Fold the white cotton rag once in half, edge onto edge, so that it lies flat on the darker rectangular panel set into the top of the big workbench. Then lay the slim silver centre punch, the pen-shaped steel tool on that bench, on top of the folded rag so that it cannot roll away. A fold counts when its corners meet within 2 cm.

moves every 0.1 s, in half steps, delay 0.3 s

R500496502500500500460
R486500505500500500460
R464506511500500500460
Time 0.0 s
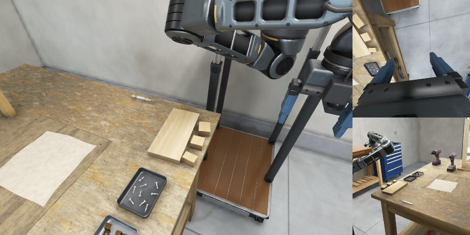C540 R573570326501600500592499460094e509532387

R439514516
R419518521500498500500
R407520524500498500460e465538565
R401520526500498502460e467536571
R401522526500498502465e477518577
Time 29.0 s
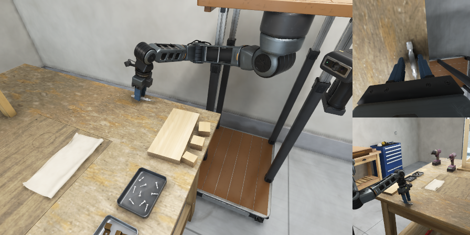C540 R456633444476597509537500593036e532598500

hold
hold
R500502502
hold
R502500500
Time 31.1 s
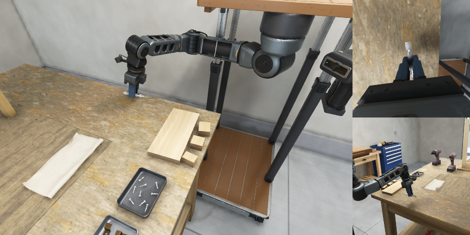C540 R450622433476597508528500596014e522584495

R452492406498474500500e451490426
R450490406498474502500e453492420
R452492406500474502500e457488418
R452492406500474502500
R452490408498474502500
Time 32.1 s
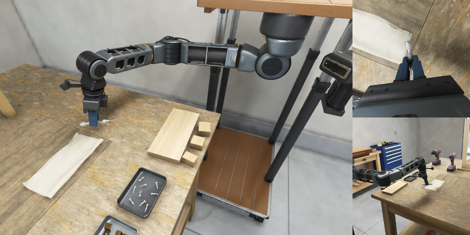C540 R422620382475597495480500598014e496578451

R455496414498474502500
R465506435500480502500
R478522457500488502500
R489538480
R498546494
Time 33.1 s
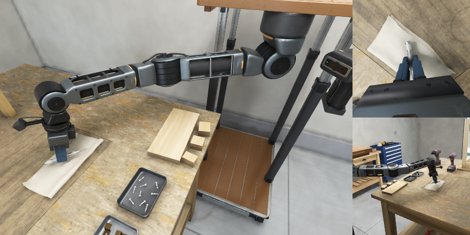C540 R406630351477597488452500588014e493578409

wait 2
R502496502500500500520
hold
R502494502
hold
R502492500
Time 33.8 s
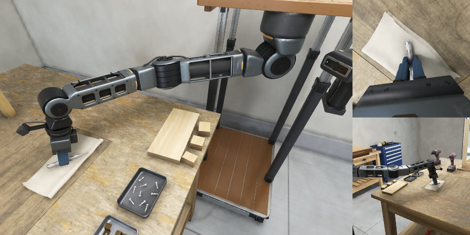C540 R406633351477597488452500588014e493580409

hold
R504492500
R504488502
R504470504
R506448504500500500540
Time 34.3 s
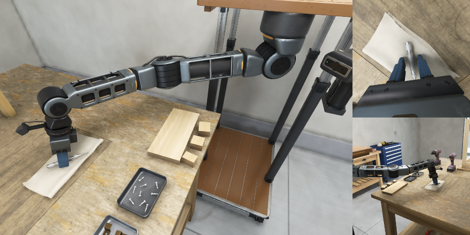C540 R405633351477597488452500588034e493580408

R514424511500500500540e495462526
R525410521500500500540e494452546
R535406537500500500540
R548412546500500500540
R554420554500500500539
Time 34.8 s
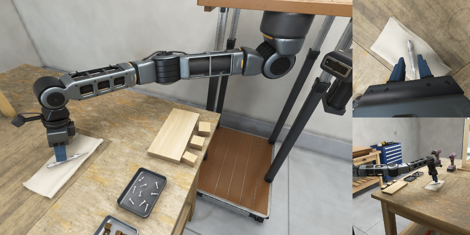C540 R406625351477597488452500588034e493575412

R556430554
R546446544
R533462531
R519478517
hold
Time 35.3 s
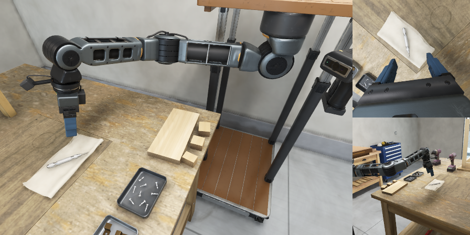C540 R419601363476596488452499588083e493566434

hold
R504496502
hold
R502496502
R500498500500500500460
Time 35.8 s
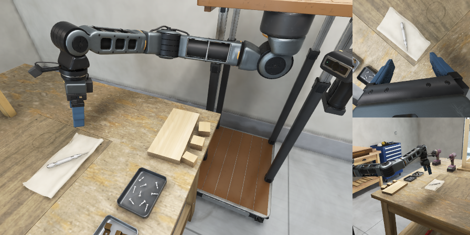C540 R423596367477597488452500588094e494565439

R492506490500500500460
R479516477500500500460e497500466
R469530465500500500460
R460538460500500500460
R458548456500500500460
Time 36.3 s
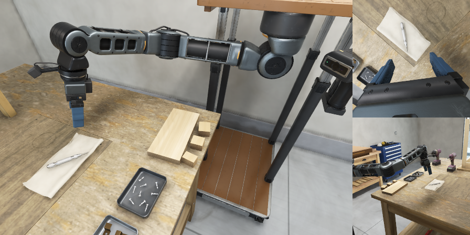C540 R422597366477597488452500588092e493565438

R458554458500502502466
R462554461
R469550469
R479538477
R485524487
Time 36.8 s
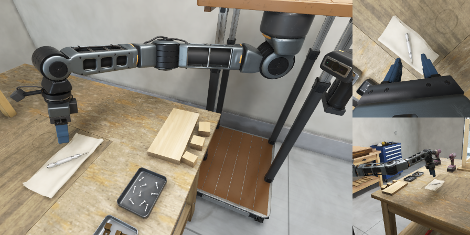C540 R411610356478597488452500588047e492569419

R492510494
R498502498
hold
hold
hold
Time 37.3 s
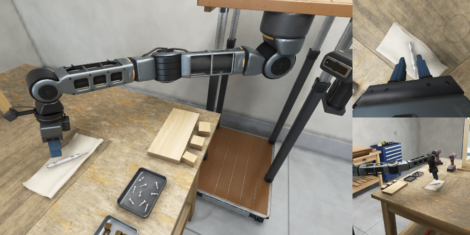C540 R405620350478597488453500588031e494572406

R506512502
R508530504
R508544506
R506544504
R504538504e500520508
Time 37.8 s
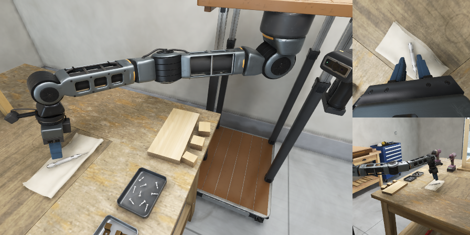C540 R405622350477597488453500588031e494573406

R504524502500500500479e500512502
R502510502e502506498
R502500498498500500470e500502496
Re500498500
R502496502
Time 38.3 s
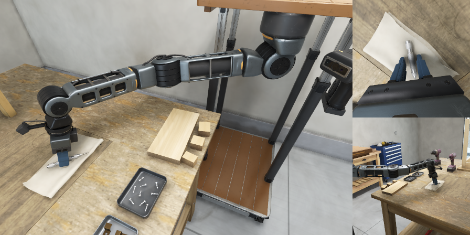C540 R406632351477597488453499588031e493579409

hold
hold
hold
R504494502
R504480506
R504464508
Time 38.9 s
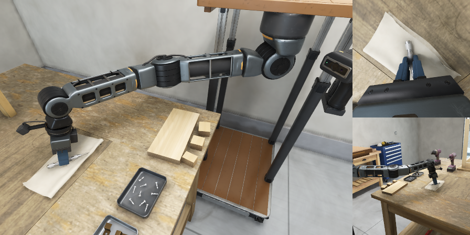C540 R406633351477597487453500588014e493579409

R504452510
R504452510
R502466508
hold
hold
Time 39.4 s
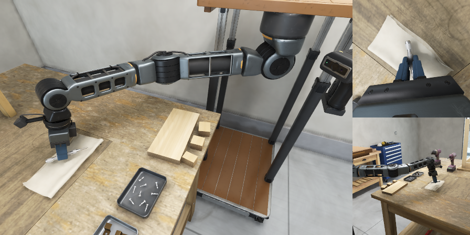C540 R406626352477597488453500588014e493577412

hold
R504496504500514500500
R506496510502530500500
R509498516502544500500
R509498518500552502500
R511500520500556500500e500494510
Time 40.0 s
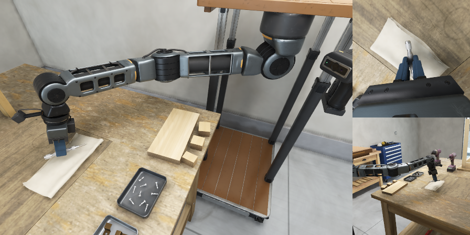C540 R406624353477597488456500590014e493575412

R511498520500558500500
R511498518500558500500
R513498518500556500500
R513498518500556500500
R513498518500558500500
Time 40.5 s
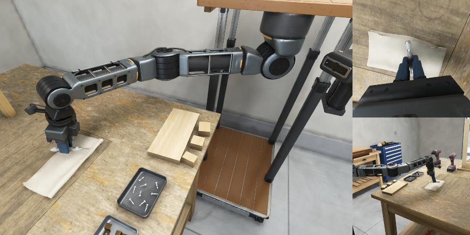C540 R408624357474597501503500600014e493575415

R513500518502558500500
R513498518502556500500
R511498514500552500500
R509500514500546500500
R506508512500530500500
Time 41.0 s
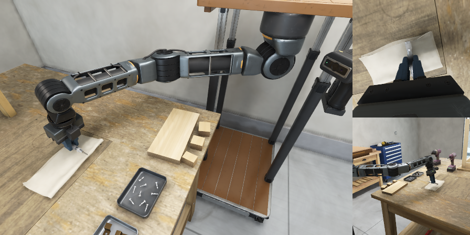C540 R411625362478597514554500584014e493575411

R503516516500516500500
R497518518
R493516516
R492510512
R492506512500500502500
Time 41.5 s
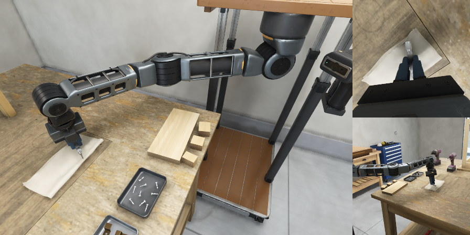C540 R412628365485597521580500560014e493576407

R494504512
R494502512
R498500508
R500498504
hold
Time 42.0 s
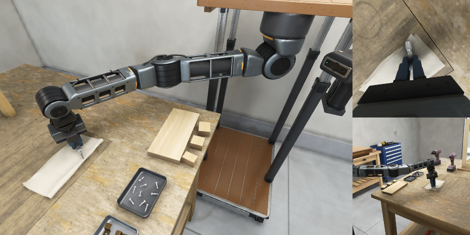C540 R410632369484597521580500560014e493578408

hold
hold
R502496500500500500520
R502494500
hold
R502492502
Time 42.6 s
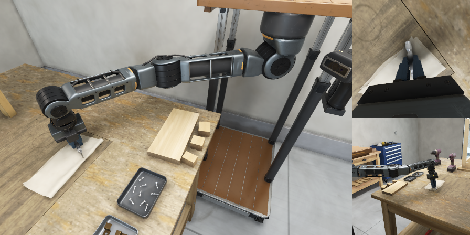C540 R409633370484597521580500560014e493579408

hold
R504492502
hold
R502490502e500488500
R502474500
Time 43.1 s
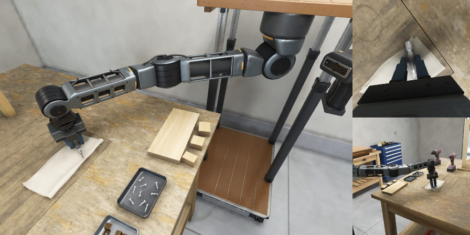C540 R409632370484597521580500560030e493578407

R504454498500500500540
R510436496500500500540
R514418497500500500540
R522408497500500500540
R530406495500500500540
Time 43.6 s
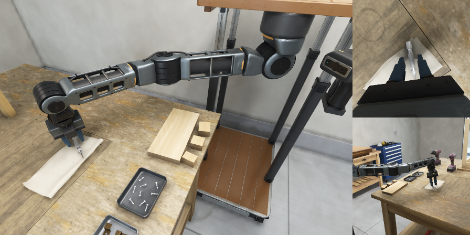C540 R409627370485597521580500560034e493575408

R536412495500500500540
R538422494500500500540e501462520
R532440497500500500533e501468514
R522458499
R512476500
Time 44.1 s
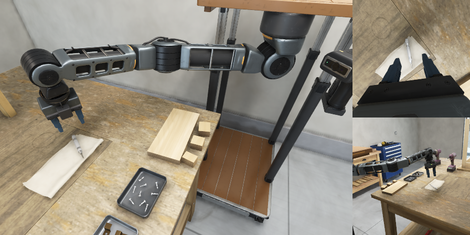C540 R414607368484596521580500560057e493564412

R508488500
hold
R502496502
hold
hold
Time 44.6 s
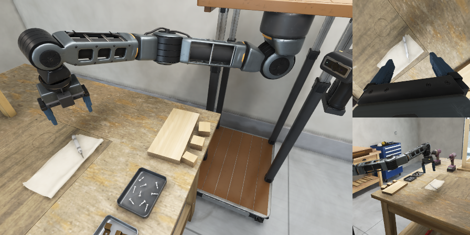C540 R420595367484597521580500560094e494559415

hold
hold
hold
hold
hold
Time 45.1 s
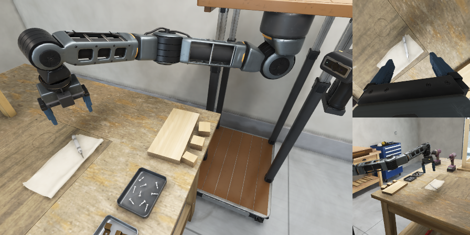C540 R420595367484597521580500560094e494559415

hold
hold
hold
hold
